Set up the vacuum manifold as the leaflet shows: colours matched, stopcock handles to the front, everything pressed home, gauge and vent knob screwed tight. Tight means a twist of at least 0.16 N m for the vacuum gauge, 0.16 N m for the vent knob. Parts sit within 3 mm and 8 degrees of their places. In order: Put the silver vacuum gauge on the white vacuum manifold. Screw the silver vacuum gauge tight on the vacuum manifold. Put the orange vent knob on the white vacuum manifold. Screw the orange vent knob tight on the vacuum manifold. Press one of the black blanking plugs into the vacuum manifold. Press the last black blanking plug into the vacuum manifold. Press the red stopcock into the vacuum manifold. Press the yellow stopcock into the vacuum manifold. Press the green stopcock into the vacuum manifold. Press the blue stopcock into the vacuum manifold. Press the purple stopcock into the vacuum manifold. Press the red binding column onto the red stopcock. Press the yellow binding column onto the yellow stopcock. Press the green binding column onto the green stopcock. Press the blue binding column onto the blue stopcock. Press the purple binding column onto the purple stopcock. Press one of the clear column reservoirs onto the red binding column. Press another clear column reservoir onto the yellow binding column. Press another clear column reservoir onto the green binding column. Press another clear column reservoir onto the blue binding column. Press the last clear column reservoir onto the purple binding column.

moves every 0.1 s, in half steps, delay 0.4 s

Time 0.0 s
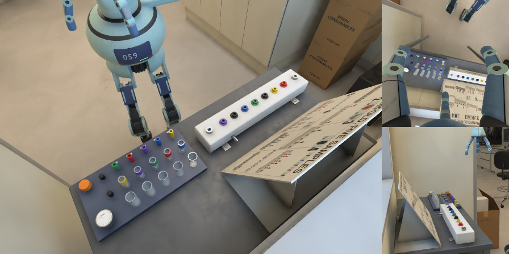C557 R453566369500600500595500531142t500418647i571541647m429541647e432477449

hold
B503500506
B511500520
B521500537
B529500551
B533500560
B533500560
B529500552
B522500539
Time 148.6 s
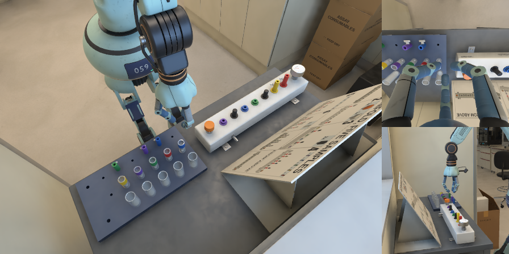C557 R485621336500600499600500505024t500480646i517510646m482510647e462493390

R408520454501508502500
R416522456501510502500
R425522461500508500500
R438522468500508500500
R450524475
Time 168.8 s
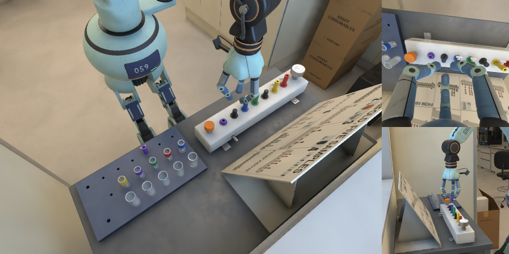C557 R524616351498600497599503516023t500480647i517510646m483509646e477496397

R406518463500510500500
R408522463500510500500
R412524465501510502500
R410526466501510502500
R413528467500510500500
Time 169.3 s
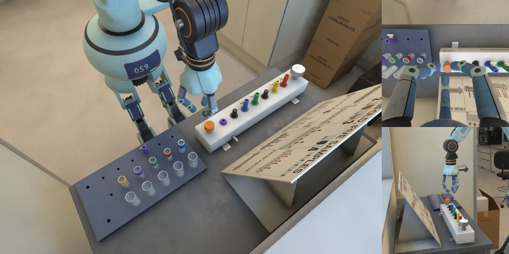C557 R499617341499600499600501506023t500480647i517510646m483509646e466493393

R420530468500510500500
R429532473500510500500
R443532479500508500500
R456530484500506500500
R475526490
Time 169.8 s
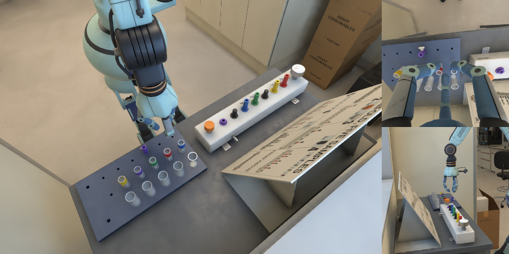C557 R474624332500600500600500496023t500480647i517510646m483509646e457495386

R488522495
hold
R500504500
hold
hold
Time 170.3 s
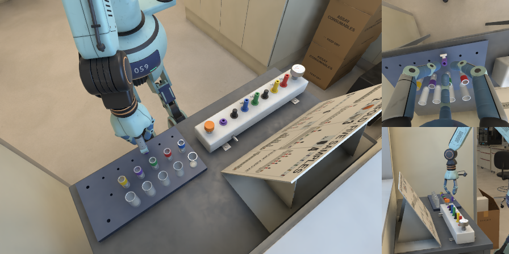C557 R460632326501600501599499490023t500480647i517510646m483509646e452500378

hold
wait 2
R500516500
R501530502
R501532502
R501524502
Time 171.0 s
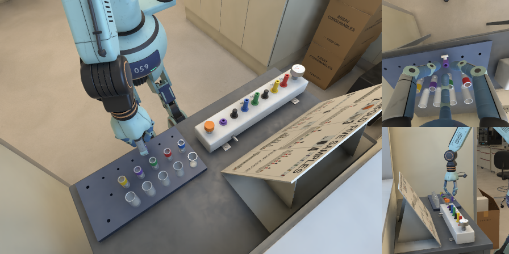C557 R459634326500600500599500490023t500480647i517510646m483509646e452501377

R500512500
R500504500
hold
hold
Rt500505500i496498500m504498500
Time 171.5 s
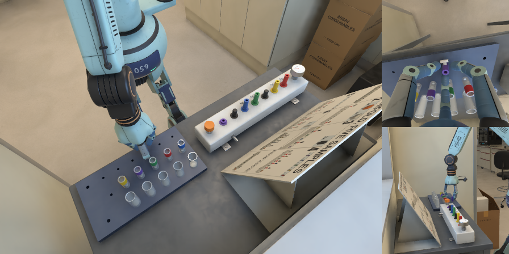C557 R459640326500600500599500490023t500480647i517510646m483509646e453504373

hold
Rt500505500i496498500
Rt500505500i496498500m504498500
Rt500505500i496498500m504498500
Rt500505500i496497500
Rt500503498i497498498m503498498
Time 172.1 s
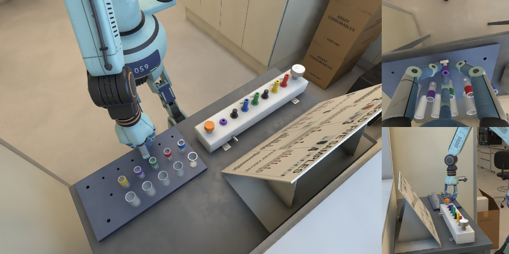C557 R459641326500600500599500490016t500484647i514509646m486508646e453505373

R500500500t500509494i489493493m511493493
Rt500515490i482489487m519489487
Rt500517490i480488486m520488486
Rt500516491
R500498500
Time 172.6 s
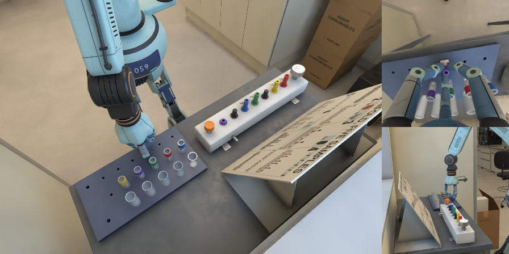C557 R459640326500600500599500490010t500488647i512507647m488507647e453505373

R500484500
R502468499
R511454504
R527446509
R550444516
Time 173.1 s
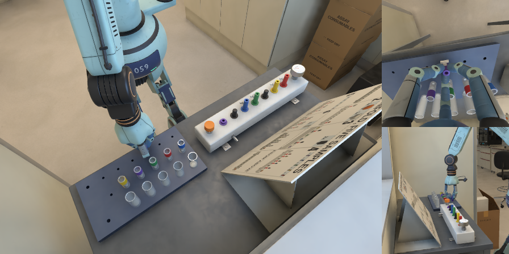C557 R459640326500600500599500490007t500490646i511507646m490506645e453505373

R569448522
R584454526
R591460527
R595468529500500500500
R595476531
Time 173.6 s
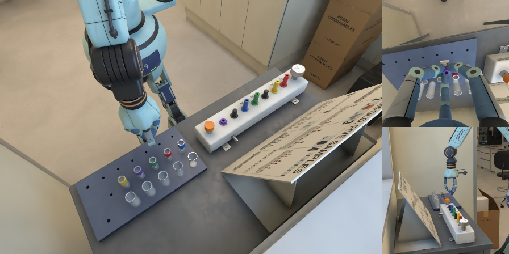C557 R468626329500600500599500490007t500490646i511507646m490506645e454497382

R600484531t500515492i480488486m520490487
R600492531
R591502527
R580512523
R565524519
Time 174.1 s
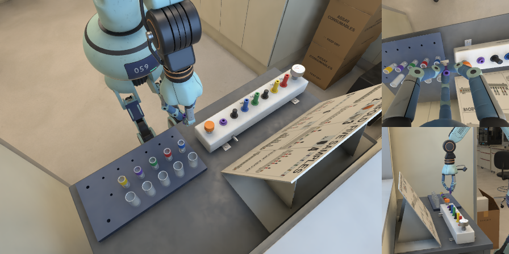C557 R493617337499600499599501490007t500490646i511507646m490506645e463493391

R545532514
R524532508
R510524502
R502514499
hold
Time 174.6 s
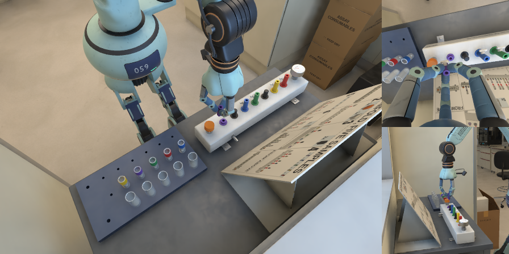C557 R515620344499600500599501490007t500490646i511507646m490506645e473497392

hold
hold
hold
hold
hold
R498502501502500495500
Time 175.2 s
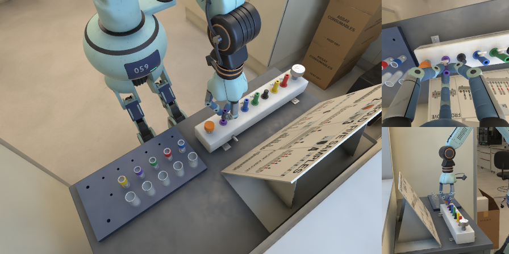C557 R517625344500600500599500490007t500490646i511507646m490506645e477500390

R498504501505500491500
R497508499504500494500
R499510498
R500514500
R500516500
R500516500
R500516500
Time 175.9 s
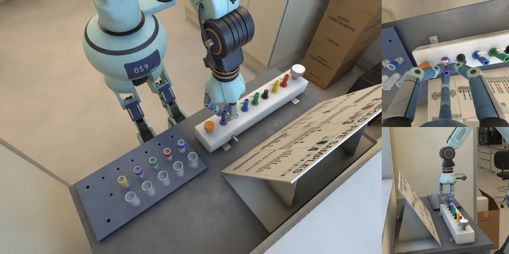C557 R517626344504600502599496490007t500490646i511507646m490506645e476500389

hold
hold
R500502500
R500496500
R500496500
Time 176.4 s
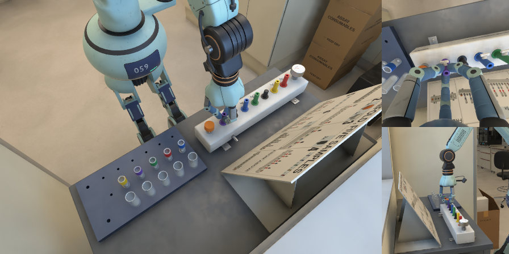C557 R517629344505600502599496490007t500490646i511507645m490506645e477502387

R500496500t500510495i485492491m514494493
Rt500512494i483491489m516493491
Rt500513493i481489487m518492489
Rt500511494i484491490m515493491
R500498500t500504498i495497497m505498497
R500500500t500499500i501501500m499501500
Rt500497500i503502500m497502500
Rt500495500i504502500m496502500
Rt500492500i505503500m494503500
Rt500494500i503502500m496502500
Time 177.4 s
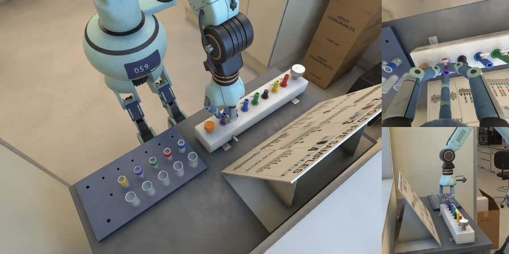C557 R517628344504600502599496490009t500489646i512507646m489506646e476502388

R500498500t500494500i504502500m495503500
R500488500
R498476501500502500500m498501501
R495466498500512500500
R488464493501522502500
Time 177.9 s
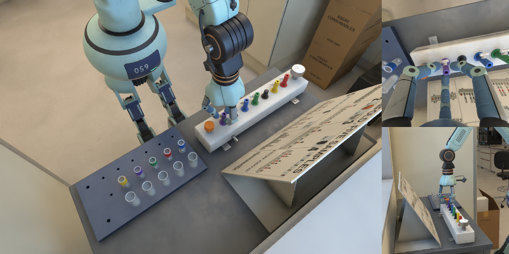C557 R517628344504600502599496490023t500480646i517510646m483509646e476502388

R469474482501530502500
R451486468501536502500
R437498462502538504500
R431508458500536504500
R431514458499536503500
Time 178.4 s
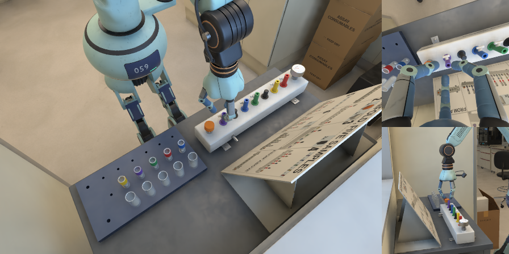C557 R515621343504600502597496478029t500477646i519511646m481511647e474498390

R431516458499536503500
R431518460499536503500
R437518462499536503500
R443518466499536503500
R450518471499534503500
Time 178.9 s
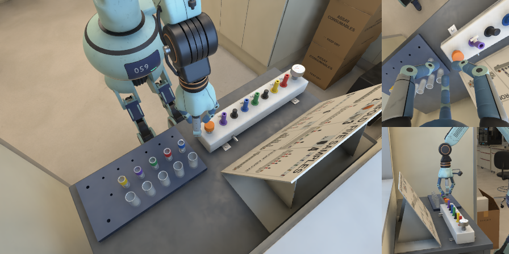C557 R497622332502600501584499445029t500477646i519511646m481511647e467498386

R460518477499526503500
R469516482499518503500
R481516489498510501500
R490514494
R496508497
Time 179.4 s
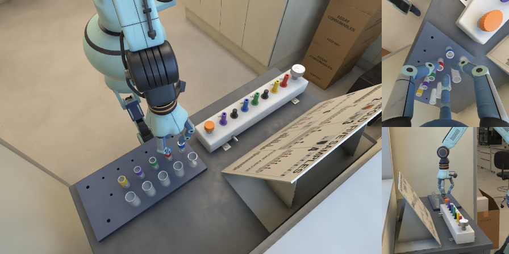C557 R481627323501600501561500421029t500477646i519511646m481511647e461501380

hold
hold
hold
hold
hold
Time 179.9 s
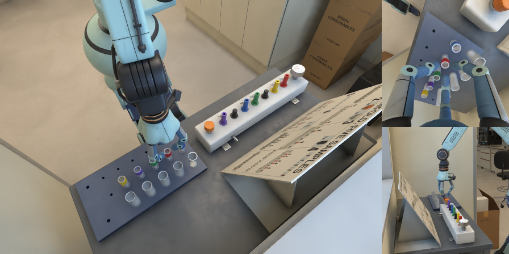C557 R477630320500600500556500417029t500477646i519511646m481511647e460503377

hold
R501518502
R499534503
R498534501
R500524500
R500514500
R500504500
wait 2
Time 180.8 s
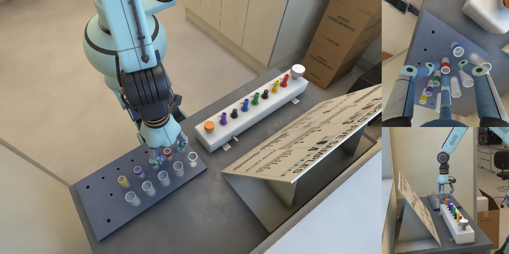C557 R477636321500600500556500417029t500477646i519511646m481511647e461506374

Rt500504501i497498501m505497500
hold
Rt500505500i496498500m505497500
Rt500506500i495497500m505497500
Rt500506500i495497500m505497500
Rt500506500i495497500m505497500
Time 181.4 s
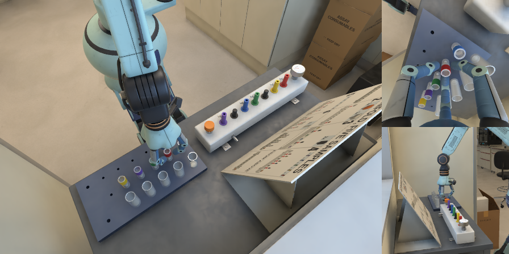C557 R477637321500600500556500417025t500479647i518511647m483510647e461507373

Rt500504498i495497497m506497497
R500502500t500510494i487492492m514492491
Rt500516490i479488486m521488485
Rt500517490i478488485m522488485
Rm521489486
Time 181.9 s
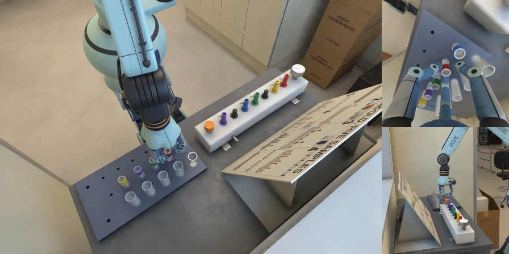C557 R477637321500600500556500417015t500485648i514508648m487507648e461507373

Rt500515492
Ri480487486m521490486
hold
hold
R500484500
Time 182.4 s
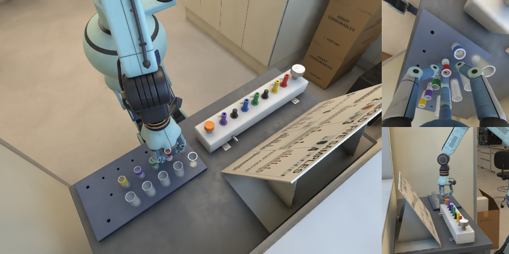C557 R477638321500600500556500417011t500487646i513508646m489505646e461507373

R500464500
R502448504
R510438511i479487486m522491486
R533434522
R555438535
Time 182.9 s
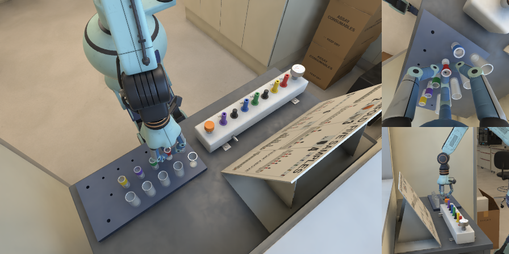C557 R477635321500600500556500417011t500487646i513508646m489505646e461506374

R571448545
R581460552
R587470555
R588476557
R591480558
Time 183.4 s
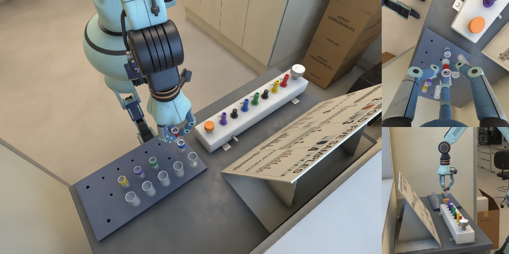C557 R486618327500600499556499417011t500487646i513508646m489506646e461497385

R590484556i479486486m522492486
R593486557502500499500
R591490558
R590492556
R589494554
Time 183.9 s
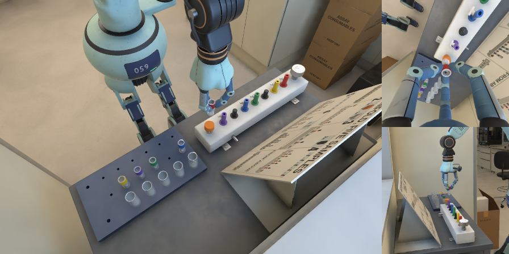C557 R510611342500600499556499417011t500487646i513508646m489506646e468493395

R589496554
R590498556
R593500557
R591502558
R585506554
